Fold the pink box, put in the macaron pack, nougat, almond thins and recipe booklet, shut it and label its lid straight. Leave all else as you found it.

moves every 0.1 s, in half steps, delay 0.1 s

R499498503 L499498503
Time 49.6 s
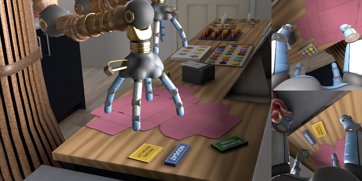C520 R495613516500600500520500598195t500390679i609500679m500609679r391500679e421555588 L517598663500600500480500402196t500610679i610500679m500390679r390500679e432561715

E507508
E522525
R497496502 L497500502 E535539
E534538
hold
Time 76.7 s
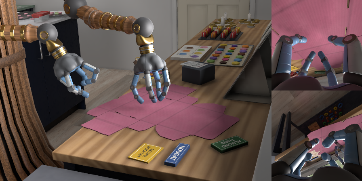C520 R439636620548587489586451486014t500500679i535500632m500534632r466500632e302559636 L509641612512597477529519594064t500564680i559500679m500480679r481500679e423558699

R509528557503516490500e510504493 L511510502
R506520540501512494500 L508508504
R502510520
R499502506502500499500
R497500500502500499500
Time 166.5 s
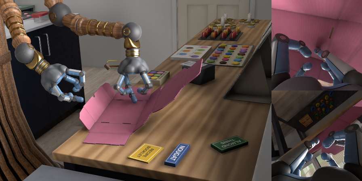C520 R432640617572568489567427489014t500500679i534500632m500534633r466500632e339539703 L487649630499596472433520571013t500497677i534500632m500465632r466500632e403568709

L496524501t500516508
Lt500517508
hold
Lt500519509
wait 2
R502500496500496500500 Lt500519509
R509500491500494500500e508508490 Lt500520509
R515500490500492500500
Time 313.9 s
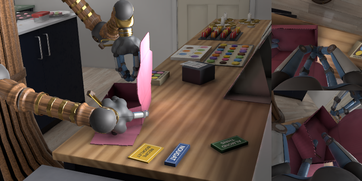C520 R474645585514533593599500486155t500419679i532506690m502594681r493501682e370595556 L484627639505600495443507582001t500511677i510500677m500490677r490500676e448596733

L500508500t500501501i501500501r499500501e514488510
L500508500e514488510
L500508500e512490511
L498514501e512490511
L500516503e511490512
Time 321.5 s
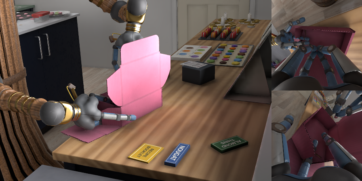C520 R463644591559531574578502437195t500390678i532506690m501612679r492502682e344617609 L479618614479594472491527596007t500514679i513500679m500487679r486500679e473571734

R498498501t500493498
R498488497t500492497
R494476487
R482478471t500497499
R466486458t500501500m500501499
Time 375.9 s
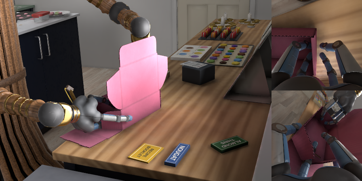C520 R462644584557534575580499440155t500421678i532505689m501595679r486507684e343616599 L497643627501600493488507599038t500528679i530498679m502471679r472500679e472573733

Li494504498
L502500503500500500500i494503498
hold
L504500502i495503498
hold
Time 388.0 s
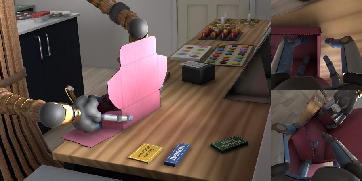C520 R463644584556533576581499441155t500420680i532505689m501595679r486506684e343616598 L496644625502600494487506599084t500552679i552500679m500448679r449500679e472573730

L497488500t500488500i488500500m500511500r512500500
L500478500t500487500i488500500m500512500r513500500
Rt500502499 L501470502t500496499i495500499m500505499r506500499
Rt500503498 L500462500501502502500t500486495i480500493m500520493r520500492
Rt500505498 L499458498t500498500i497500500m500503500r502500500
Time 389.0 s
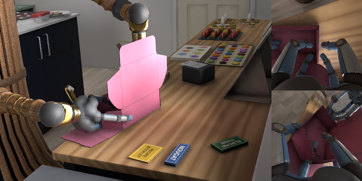C520 R463644584557534575580499440155t500420677i532505689m501595679r486507684e343616599 L496629626501600495488505599051t500536678i535500678m500465677r466500677e476568731

Rt500503502 L497494500
Rt500505503
Rt500508503
Rt500512502
Rt500514500 L500500500t500495500i495500500m500505500r505500500
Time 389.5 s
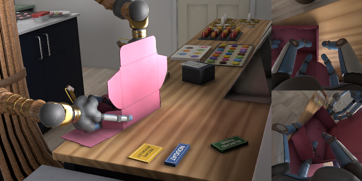C520 R463644584556534576580499441155t500420680i532505689m501595679r486506684e343616598 L496627626501600495488505599056t500538679i537500679m500463679r462500679e476567731

Rt500516497 L501500502t500489500i489500500m500511500r511500500
L503498505501500502500t500488500i488500500m500512500r512500500
L505498504t500488500i488500500m500512500r512500500
L508500504503500500500t500496499i494500498m500506498r506500498
L509500506t500487493i480500490m500519490r520500490
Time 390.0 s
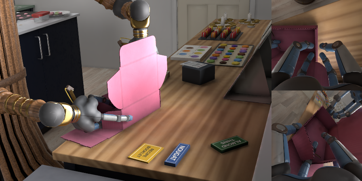C520 R462644584556534575580499440154t500421679i532505689m501595679r486508684e343616598 L497626627500600495488505599032t500525679i526500679m500474679r474500679e476567732

L507500507503500500500t500498500i497500500m500503500r503500500
L503500505t500491496i488500494m500512494r512500494
L501500502t500485492i480500487m500520487r520500487
Lt500503502i503500502m500497502r497500502
Lt500498499i495499498m500505498r505499498
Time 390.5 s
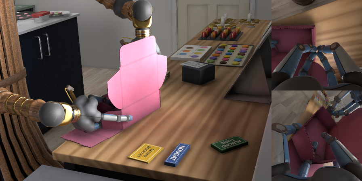C520 R462644584557534575580499440155t500421679i532505689m501595679r486508684e343616599 L499627629499600497488503599004t500513674i510501672m500489672r489501672e477566732

Lt500508505i510499507m500490507r490499507
Li508500505m500492505
L498500497
L497504495i504500501
L497506495m500499500
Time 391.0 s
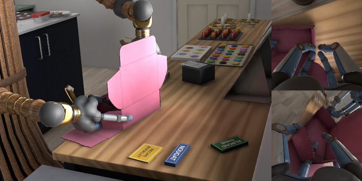C520 R462644584557534575580499440155t500421679i532505689m501595679r486508684e343616598 L499627629500600497488503599021t500520679i519500679m500480679r481500679e477566732

L494508495r499500500
L494508495
L495506493
L495506493
Li502499501
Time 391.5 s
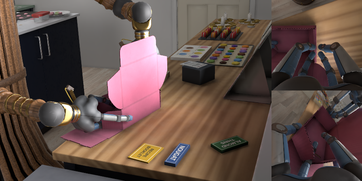C520 R462644584557534575580499440154t500421679i532505689m501595679r486508684e343616599 L498628628500600497488503599021t500521679i519501678m500480678r479500679e476567731

hold
Li504497503
hold
L500508500i505496504m500499501
L502516503i506496504
L504522502
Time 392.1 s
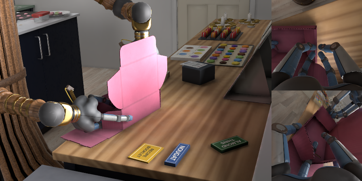C520 R462644584557534575580499440154t500421679i532505689m501595679r486508684e343616598 L497629628499600497488503599022t500521679i518502677m500480679r479500679e476567731

L504526502i507496504
R498516494 L503530500i508496505
L506534501i510496506
L506536501i511495507m500501499
L507536503i512495508
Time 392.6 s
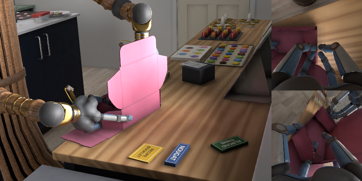C520 R462644584557534575580499440154t500422679i532505689m501596679r486509684e343616598 L497630628498600497488503599023t500521679i516501675m500479679r479500679e476567731

L507538503i514494509
L508538501i515494510
Li517494511
L508540501i518494512
Li519493512
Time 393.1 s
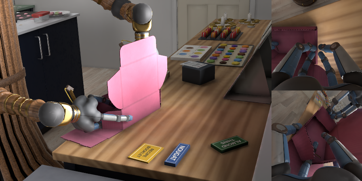C520 R462644584557534575580498440154t500422679i532505689m501596679r486509684e343616598 L497630628498600497488503599023t500521679i516501674m500479679r479500679e476568730

Li520493513m499502500
Li522492513
Li524492513
Lm498502499
R498518494 Li526491512
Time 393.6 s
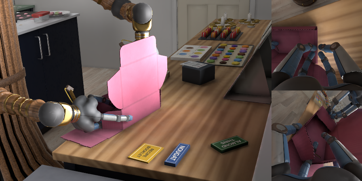C520 R462644584557534575580498440155t500422679i532505689m501596679r486509684e343616598 L497629628498600497488503599023t500521679i515502676m501479679r479500679e476568730

Li527491512
L506542501i528491512
Li529490512m497503499
Li530490512
Li531490512m496503499
L503508498500500500500i532489512
L503518500497498500500i533489512
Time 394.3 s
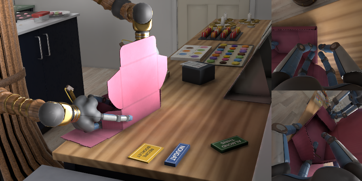C520 R462644584557534575580498440155t500422679i532505689m501596679r486509684e343616598 L497629628498600497488503599023t500521679i516501677m501478679r479500679e476568730

L497528500493498500500i518496505
R497514495t500502501 L496518508491500504500i485506494m500496503
Rt500504501 L497516510489500508500i477508492m501494505
Rt500506501 L499516508488500514500i481506493m502493506
Rt500510501 L497516507484500516500i490503496m503493506
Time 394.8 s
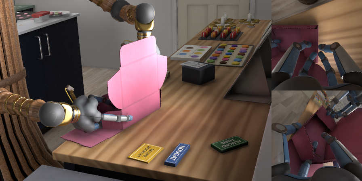C520 R463644584557534575580499440156t500419679i532505689m501595679r487506684e343616598 L498630628494599488488511599017t500521679i531497683m497484675r479500679e473571735

Rt500513500 L497516507483500517500m503492506
Rt500515499 L498518504483500517500m504491506
L497518502483500517500m504491505
R497516495 L494518502483502517500m504490505e480518514
Rt500502500 L494516499483502517500
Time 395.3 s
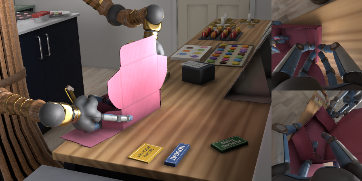C520 R462644584556534575580499440155t500421679i532505689m501595679r487507684e343616598 L498630629481593470485528595020t500521679i521500679m499482678r479500679e467577742

Rt500504499 L494514499488500514500m505490505
Rt500506499
Rt500509499 L491510494502502503500
Rt500512500 Li499501499m505490505
Rt500514500
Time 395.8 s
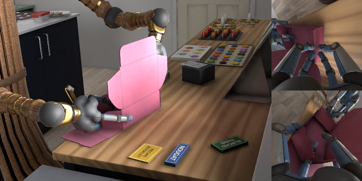C520 R463644584557534575580499440155t500420678i532505689m501595679r487506684e343616598 L498631629473588461482536592022t500521679i522498680m500479679r479500679e464580745

L493510493t500505500i504502499m504485504r495500500
L490510490t500511500i511503498m504478503r489500500
L488510486503502500500t500513500i516503498m504472503r487500500
L487510485504504499500i512501500m503474504r490500500
L490506490508502494500i505499501m498498498
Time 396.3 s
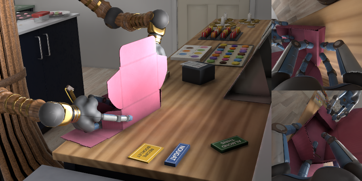C520 R462644584557534575580499440154t500421678i532505689m501595679r487507684e343616598 L497632627472588462483534592054t500532679i533501677m504459681r469500679e464580744

L489508491512500489500m497508498r497499500
L489512491514500485500m497510498
L493514490515500482500i499500501r499499500
L496516491515500482500m499503499
L497516492516500484500i498500500r500499500
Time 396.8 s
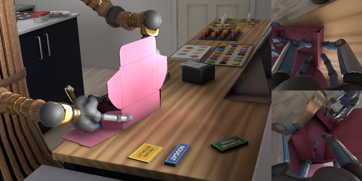C520 R462644584557534575580499440155t500421678i532505689m501595679r487507684e343616598 L495635626483595473487525596052t500535679i536500679m500464679r464500679e466578740

L496516491519498485500
L497516492519498485500
L498516494517500483500i497503500r501499500
L499514496519500482500e518482470
L503514498515498482500i496506499m499501500
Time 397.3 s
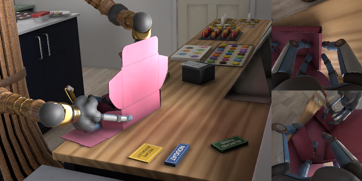C520 R462644584557534575580499440155t500421679i532505689m501595679r487508684e343616598 L495638625498599488489511599052t500535679i537496679m501464679r464501679e470575734

L507512500506498484500r502498500
L508508501501500487500i495506498r501499500
Rt500503501 L508502504499500488500i496503499
Rt500504501 L505500504r500501500
Rt500507501 Li496501499
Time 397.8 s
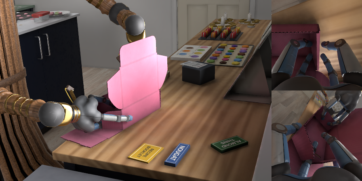C520 R462644584557534575580499440155t500420679i532505689m501595679r487507684e343616598 L497640625510599492489509599050t500535679i535502679m500465679r465499679e471574732

Rt500510500
Rt500513500 Li496500498
Rt500515499 Li496499498
L500498500498500497500
L500496500495500493500
Rt500503500 L500494500495500489500i497500499
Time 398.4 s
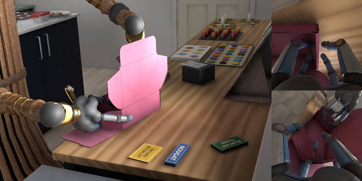C520 R462644584556534575580499440155t500421679i532505689m501595679r487507684e343616598 L498640625511599491489510599050t500535679i534501679m500465679r465500679e471574733

Rt500504500 L502490499492500486500
Rt500506500 L502488499490500482500i498500499
Rt500509499 L502486499488502479500
Rt500512499 L500486497490504478500e494504526
Rt500514499 L502486496492504479500
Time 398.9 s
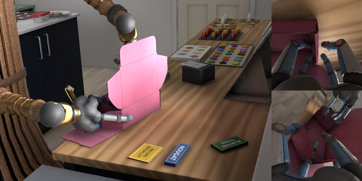C520 R462644584557534575580499440155t500420679i532505689m501595679r487506684e343616598 L499637625527595482492521598050t500535679i534499678m500465679r465500679e468576739

L504486495493508480500i498501500
L504486492496512481500
L503488490498512480500
L501490492498512480500i498502499
L503492493499514481500
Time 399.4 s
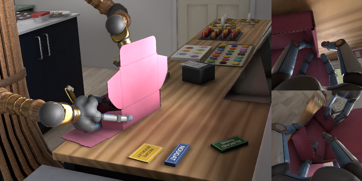C520 R462644584557534575580499440155t500421678i532505689m501595679r487507684e343616598 L501633623542587474506526597050t500535679i534499679m500465679r465500679e468576744

L501496494503516483500
L500500493505518487500
L501500492509520489500i499502500
L503500493511520492500
L501500494511520492500
